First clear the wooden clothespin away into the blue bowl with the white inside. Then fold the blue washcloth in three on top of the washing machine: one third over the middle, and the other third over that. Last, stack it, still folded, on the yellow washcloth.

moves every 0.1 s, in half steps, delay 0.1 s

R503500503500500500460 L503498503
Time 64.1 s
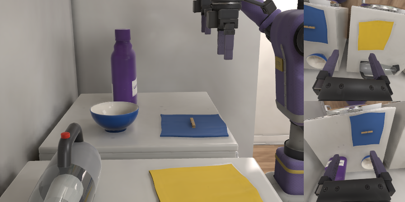C515 R544520538500600500500500400068e573483586 L543526453500600500501500400068e596487436

R502508500500506500460
R499522496500518500460
R496534491500528500500
R494542488500532500500
R492546488500534502500
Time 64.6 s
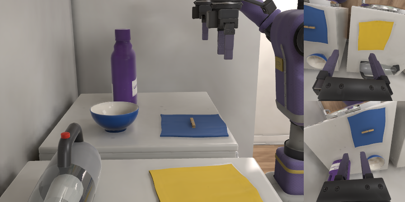C515 R543526536500600501485501401025e572484585 L543526453500600500501500400068e596487436

R492546488500536502500
R492546488498536500500
R495546487498534500500
R495546487500534502500e488506481
R492546488500536502500
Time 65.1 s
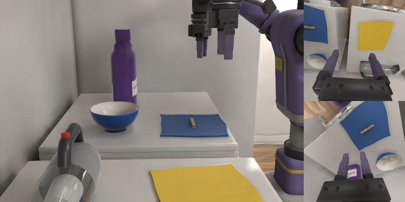C515 R540540532501600501453501412025e568487582 L543526453500600500501500400068e596487436

R492546488500536502500
R493546486498536502500
R493546486498536500500
R494546488500536500500
R494544488500534502500
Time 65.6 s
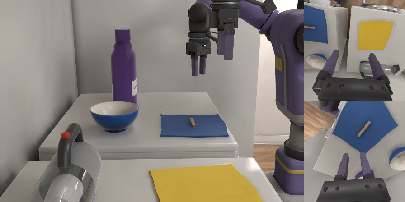C515 R538553528501600501425501434025e564490576 L543526453500600500501500400068e596487436

R493544486498534502500
R493546486498536502500
R492546488500536502500e486518470
R494546488500536500500e487520468
R494546488500536500500
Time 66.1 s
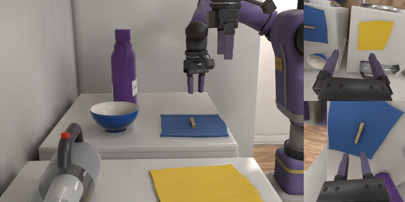C515 R535567524500600501407500463025e560495569 L543526453500600500501500400068e596487436

R492544488500534502500
R492542488500534502500
R494538488498530502500e487536485
R498532491498524502500e488536491
R499518496500514500500
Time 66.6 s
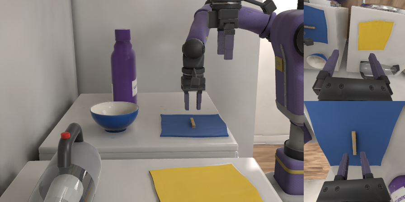C515 R532579520500600500400500493025e557502563 L543526453500600500501500400068e596487436

R502506500500506500500
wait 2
R502498502
hold
R504504501
R504522501
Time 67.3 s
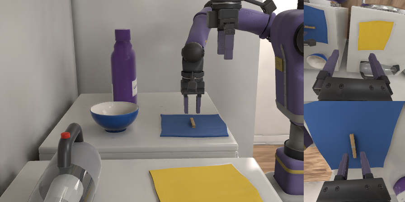C515 R532580520500600500400500498025e556504562 L543526453500600500501500400068e596487436

R504538501
R504536501e492536498
R503526503e494532507
hold
R503502503
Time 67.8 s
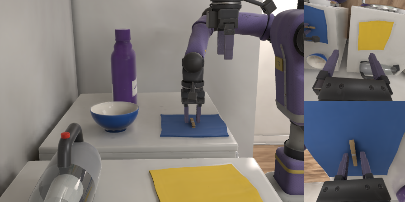C515 R532588519500600500400500498025e555511562 L543526453500600500501500400068e596487436

hold
R502498500500500500475
hold
R503498503
hold
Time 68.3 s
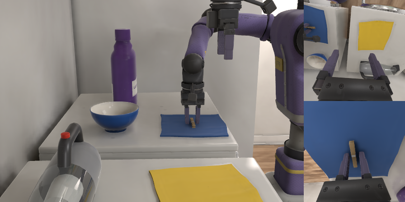C515 R532589519500600500400500498014e554511562 L543526453500600500501500400068e596487436

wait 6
R503498503
R505498505
hold
hold
R504496501500498502500
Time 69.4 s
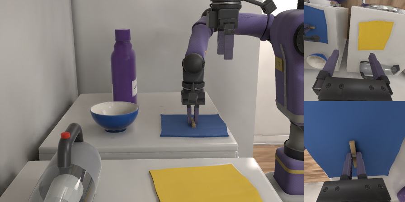C515 R533589520500600500400500498009e554511562 L543526453500600500501500400068e596487436

R502486500497490505500
R500474502496482509500
R499466504497476512500
R498464502499470514500
R494468501498468516500
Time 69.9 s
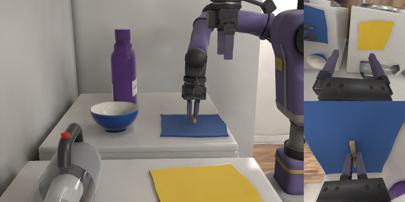C515 R532584520494600498401494486009e555507564 L543526453500600500501500400068e596487436

R491472502498468516500
R489474504498468516500
R485474505500470516500
R480474506502470517500
R476476505502468517500
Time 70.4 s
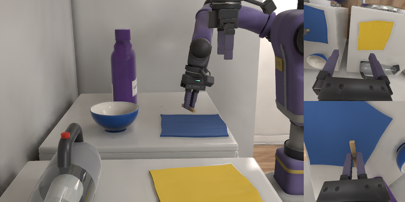C515 R529576520480598493412479457009e557501568 L543526453500600500501500400068e596487436

R474476506502470517500
R472476508504470517500
R468478507506470520500
R466480507506470520500
R465480509506472518500
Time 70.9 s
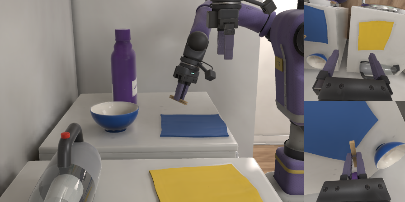C515 R520570521467594489434468432009e558499571 L543526453500600500501500400068e596487436

R463480508506472520500
R464482506508472520500e500500498
R464484506510472521500
R464486506510472521500
R464488506510472521500e492522508
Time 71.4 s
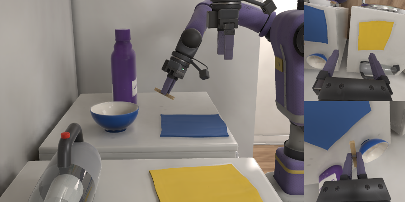C515 R509565522454587484461464415009e559498572 L543526453500600500501500400068e596488436

R464492506512474521500e490526506
R464494506512474521500e494516499
R467494503512474521500e493516494
R469496501514476521500e491522494
R469498499514476521500e491524494
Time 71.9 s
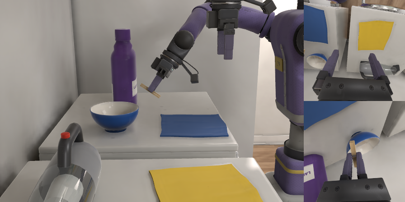C515 R499563523443579480492470405009e558502574 L543526453500600500501500400068e596487436

R470500495514476521500e490526490
R469500491515476524500
R470500489515478524500
R470502487516480522500e492530482
R472502488516480520500e490536481
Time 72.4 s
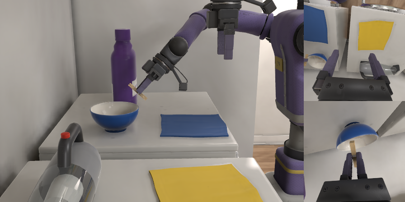C515 R489564521432569477518485403009e556507571 L543526453500600500501500400068e597488436

R476504488515484518500e495526478
R483502492509488514500
R495500497504494509500
hold
hold
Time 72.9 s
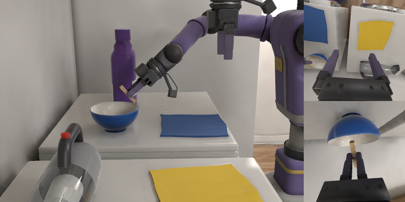C515 R482565518426562474532500405009e554513568 L543526453500600500501500400068e597488436

R503500503500500500500
hold
R502506500
R496520499
R491530496
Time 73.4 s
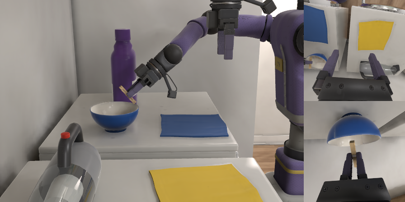C515 R482565518426562475532500405009e554513567 L543526453500600500501500400068e597488436

R489532495e495546476
R488532497
R490532500
R492530498
R494526499
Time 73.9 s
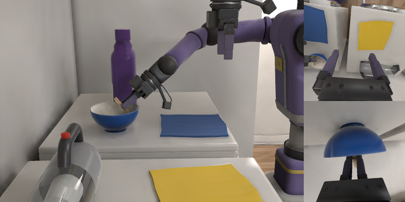C515 R477574516426562474533500405009e554523562 L543526453500600500501500400068e597487436

R498516500
hold
R507498504500500500511
hold
R508498502
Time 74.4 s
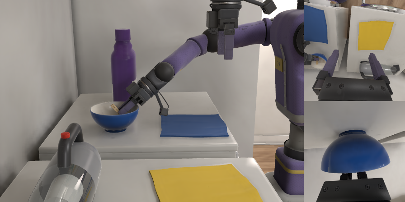C515 R475579516426562474533500405009e554527558 L543526453500600500501500400068e597487436

hold
hold
hold
hold
R513474505
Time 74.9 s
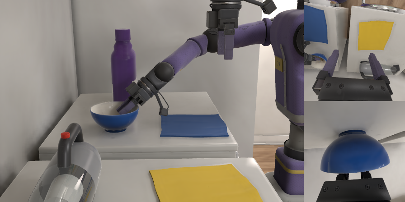C515 R475579515426562475533500405020e554528557 L543526453500600500501500400068e597487436

R519452508
R528440512
R540440515500500500510
R560460524502502490500
R575486531503506478500
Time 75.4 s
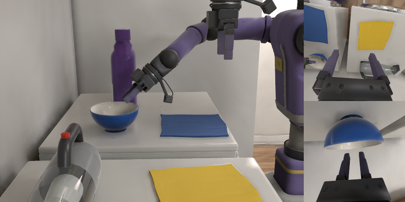C515 R480567517426562475532500405020e554516566 L543526453500600500501500400068e597487436

R577498530505508470500
R573502522505510466500
R570506509506512464500
R568508499506512464500
R568512491508512465500
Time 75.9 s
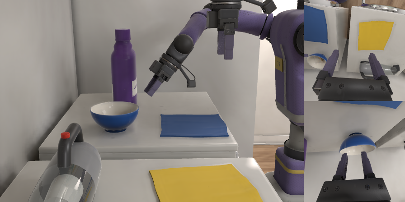C515 R501566523445582484523496403030e557506574 L543526453500600500501500400068e596488436

R569518483510514465500
R565524474510514465500
R563528465509514467500
R563532457509514467500
R561534448511514468500
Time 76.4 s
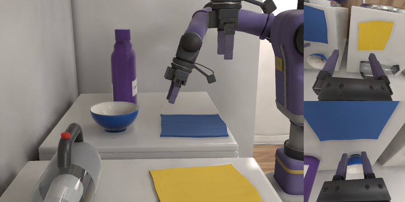C515 R516571516469595496510499401030e555506565 L543526453500600500501500400068e596487436

R555538438511514470500
R549538435510512472500
R541532444509510477500
R530524456505508485500
R517512477504504493500
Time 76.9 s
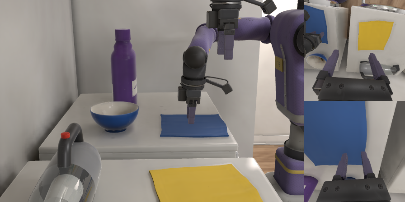C515 R531582498498600510498510400030e558520540 L543526453500600500501500400068e596487436

R507502495500500498500
hold
R503498505
hold
R503502505
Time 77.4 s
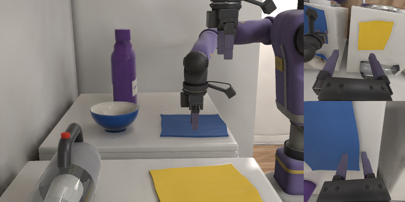C515 R532583496501599510498510401030e559521539 L543526453500600500501500400068e596487436

R505520505
R507536506
R505534505
R503522505500500502500
R503510505
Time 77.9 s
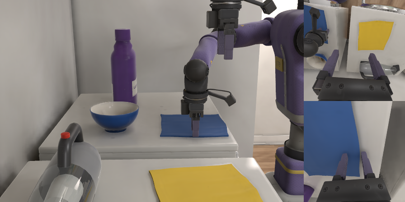C515 R532589497501599510498510401030e559524538 L543526453500600500501500400068e596487436

hold
hold
hold
R505502507502500500490
R504502511504500501490
R505502515506500499490
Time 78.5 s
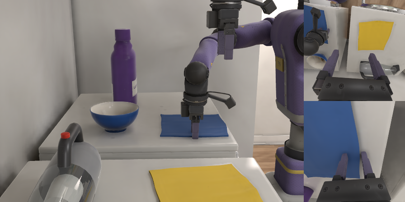C515 R532590497500599510498510401028e559525538 L543526453500600500501500400068e596487436

R504502517506500499490
R504502519506500499490
R504502519506500501490
R503500513504500501494
R505500507502500500494
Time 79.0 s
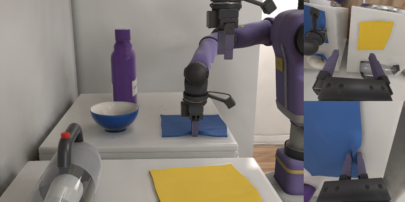C515 R532590499500599514498514401011e559525539 L543526453500600500501500400068e596487436

R503498505500500500494
hold
hold
R505500503
R505500503500500500490
hold
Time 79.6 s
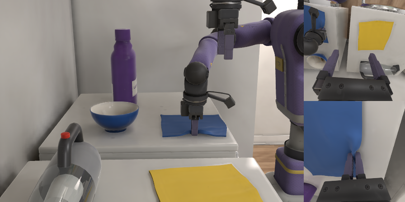C515 R532590500500599515498515401005e559524539 L543526453500600500501500400068e596487436

hold
R503490507485500501500
R504480509471500502500
R503476513463500500500
R502474517461500500500
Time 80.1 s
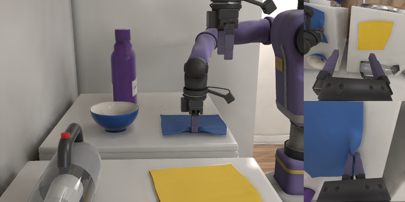C515 R532588501499600501498501400004e556521546 L543526453500600500501500400068e596487436

R504472519461500500500
R505474522461500501500
R503478525461500501500
R503484525461500500500
R502490527461500500500
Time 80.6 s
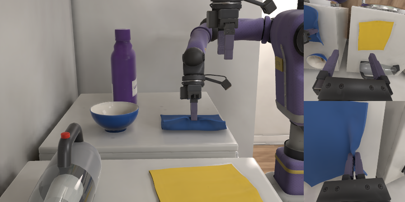C515 R532581507499592462498462408003e555520574 L543526453500600500501500400068e596487436

R503492525463500502500
R505496526463500502500
R505500526461500501500
R505508526461500500500
R504514528461500500500
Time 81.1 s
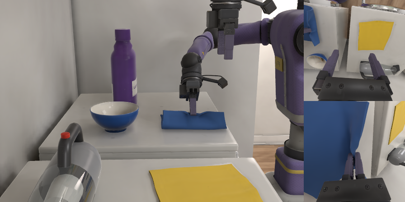C515 R532581514498573432498432427003e562531592 L543526453500600500501500400068e596488436

R502518527463500502500
R502520527469500501500
R502512517481500502500
R503502507494500501516
hold
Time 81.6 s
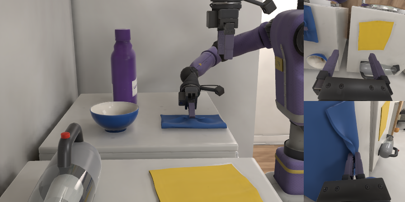C515 R532585519498556417499417444003e569542598 L543526453500600500501500400068e596488436

hold
hold
hold
hold
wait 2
R505496526504500501500 L502500500500500500462
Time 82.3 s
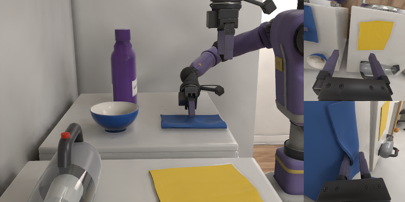C515 R532585519498556417498417444019e569542598 L543526453500600500501500400068e596488436

R504492554510500500500
R505486579516500502500 L503498503
R507480596522502503500e529456545
R509476605526502504500
R511474607527502506500
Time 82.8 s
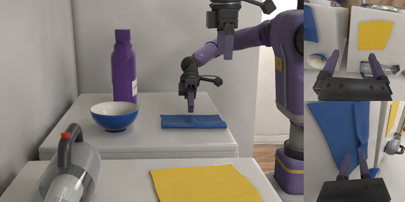C515 R533582538496567426499426433019e575535607 L543526453500600500501500400060e596488436

R511472605527502508500
R511470605529502508540
R511468605529502508540
R513468599528502510540
R512472583525500510537
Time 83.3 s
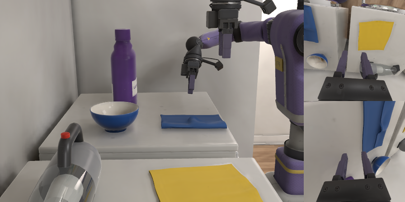C515 R536573567488583445502445416038e589526618 L543526453500600500501500400030e596488436

R510478564519500506500
R505486534511500505500
R502494511
hold
hold
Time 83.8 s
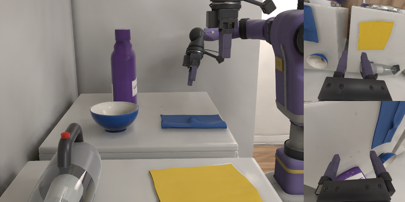C515 R537570578484588455505455411068e597523621 L543526453500600500501500400030e596488436

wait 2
R502500498 L506498499
R503500497
hold
R502498498
hold
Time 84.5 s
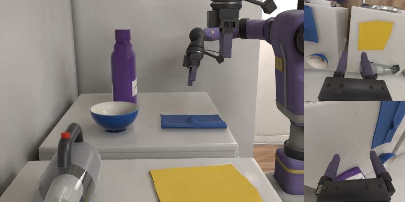C515 R537570578484588455505456411068e597523621 L543526453500600500501500400030e596488436

L504498501
L504500499
L508502493502496500500
L516506485504492499500
L524512477507488495500
L529520470512482494500e518520482
L536528469516478493500e526526477
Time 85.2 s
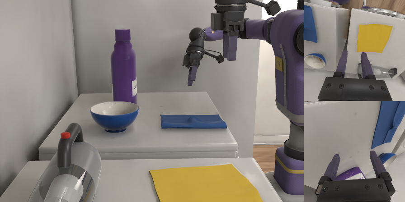C515 R537570578484588455505455411068e597523621 L546528451501600503506503400030e599490433

L541538470521476490500e529540472
L546548477526476485500e527556469
L547560492533478483500e523564472
L547568510535482479500e520574476
L544572532540490476500e508588481
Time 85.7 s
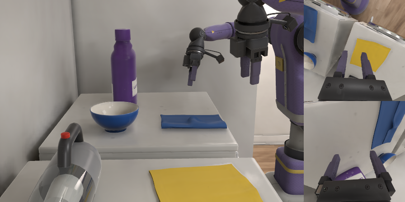C515 R537570577484588455505456411068e596523621 L556540444509596527529524407030e608504425

Re496500499 L533574554540498476500e496594491
Re497500497 L516574567535500479500e479598502
L488576571526494485500e462604514
L452580575512488492500e440602530
L426582584503484497500e423592544
